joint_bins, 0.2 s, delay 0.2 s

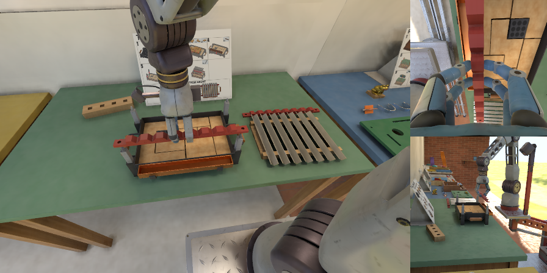R joints -33 3 127 1 52 32, 605 202 175, -4 0 -100, 100 0 -4, 16, tips 18 -17 144, 18 15 144, -18 15 144, -18 -17 144. Torso joints 355. Base. Camera 308 179 503, 65 -9 -76, -14 -99 0

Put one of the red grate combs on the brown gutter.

128 129 129 128 126 128 2 128 128 128 128 128 128 128 128 128 128 128 128 128 128 128 128
